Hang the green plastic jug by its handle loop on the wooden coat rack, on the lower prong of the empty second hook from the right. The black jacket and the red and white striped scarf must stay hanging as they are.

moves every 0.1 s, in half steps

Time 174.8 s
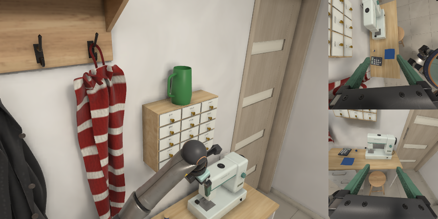C523 R663668398456542579586496550080e710670288 L533633405517587546564526428080e476632358

hold
R500496500 L500496500
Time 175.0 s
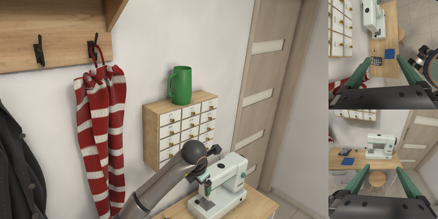C523 R663668398456542579586496550080e710670288 L533633405517587546564526428080e476632358

R500488500e500486500 L500486500e500486500
R500474500e500472498 L500474500e498472500
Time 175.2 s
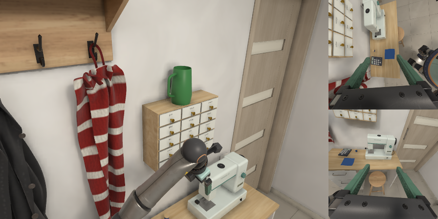C523 R663665398456542579586496550080e710669288 L533630405517587546564526428080e476630358

R500462500e500460498 L500462500e498462500
R500454500e500458502 L500454500e502456500
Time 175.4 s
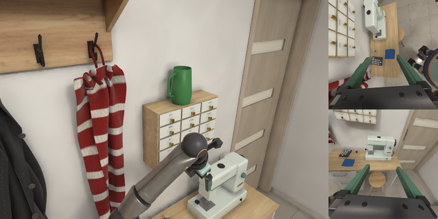C523 R663661398456542579586496550080e710665288 L533626405517587546564526428080e476626358

R500448500e502458506 L500448500e506452500
R500452500e502460504 L500454500e504456500
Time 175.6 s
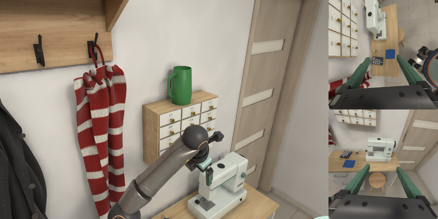C523 R663655398456542579586496550080e710660289 L533620405517587546564526428080e477621358

R500458500e500460502 L500458500e500460500
R500460500e500460500 L500460500e500460500
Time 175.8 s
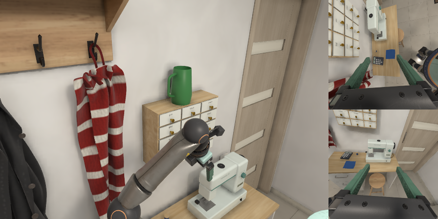C523 R663650398456543579586496550080e710656289 L533615405517587546564526428080e477616358

R500460500e500460500 L500460500e500460500
R500460500e500460500 L500460500e500460500
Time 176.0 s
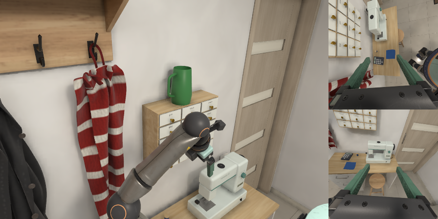C523 R663646398456543579586496550080e710651289 L533611405517587546564526428080e477612358

R500460500e500460500 L500460500e500460500
R500460500e500458498 L500462500e498460500
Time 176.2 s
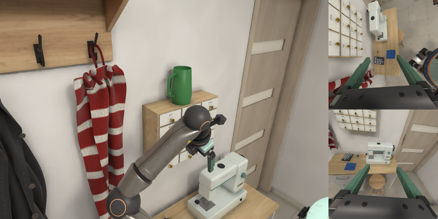C523 R663641398456543579586496550080e710647289 L533606405517587546564526428080e477607358

R500462500e500458498 L500462500e498460500
R500458500e500458500 L500458500e500458500
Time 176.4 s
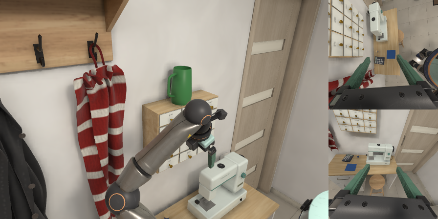C523 R663637398456543579586496550080e710642289 L533602405517587546564526428080e477603358

R500456500e500458500 L500458500e500458500
R500462500e498458498 L500462500e498460500
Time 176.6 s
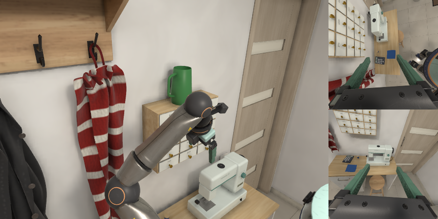C523 R663632398456542579586496550080e710638289 L533597405517587546564526428080e477598358

R500472500e496458492 L500472500e494466500
R500484500e498472494 L500486500e494480500
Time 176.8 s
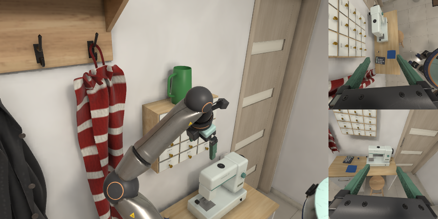C523 R663629398456542579586496550080e710633288 L533595405517587546564526428080e477594358

hold
L500498502
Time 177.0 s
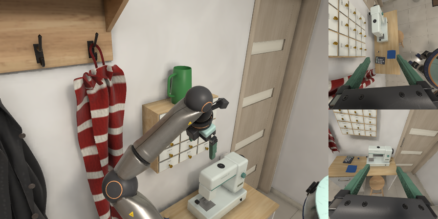C523 R663629398456543579586496550080e710632288 L533595405517587546564526428080e476593358

hold
hold
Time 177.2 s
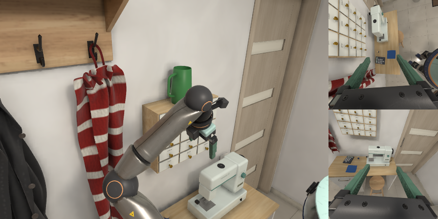C523 R663629398456542579586496550080e710632288 L533594405517587546564526428080e476593358

hold
R500500500 L491492519506498496460
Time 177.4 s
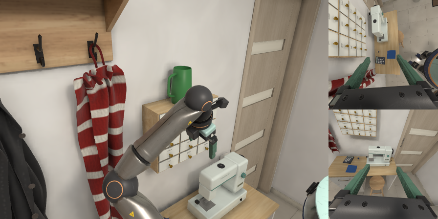C523 R663629398456542579586496550080e710632288 L533594406517587547565526428080e476593358

L483484545512494493460
L472478568519490489460
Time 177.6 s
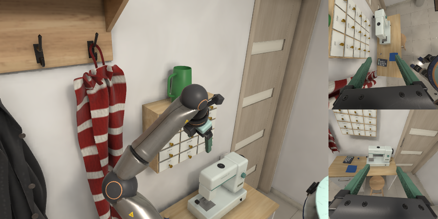C523 R663629398456542579586496550080e710632288 L531592412519583552568528432066e476594358

L465470584525488485460
L463466590527486484460
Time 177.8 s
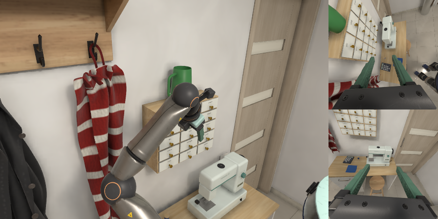C523 R663629398456542579586496550080e710632288 L527589422521577561572530438048e475596359

L465466588529484484500
L469470578529484484500
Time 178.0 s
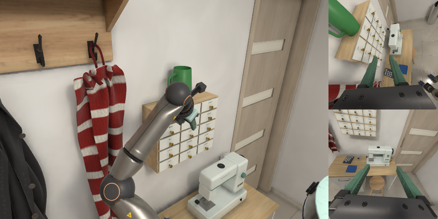C523 R663629398456542579586496550080e710632288 L523585431521569570578531446030e474598360

L474474567529486484500
L479478555531486484500
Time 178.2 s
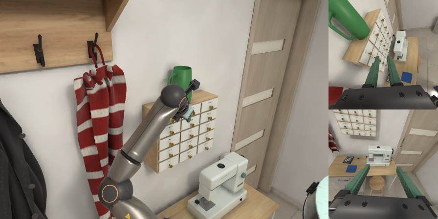C523 R663629398456542579586496550080e710632288 L520583438521559578583531453021e472600360

L481480545531484484500e479522489
L484482539529484484500e479522487
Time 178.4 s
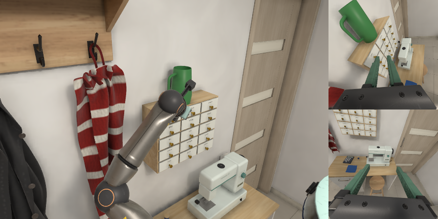C523 R663629398456542579586496550080e710632288 L518580443520549585587531462021e470603359

L486480535529486482500
L484482535529486482500
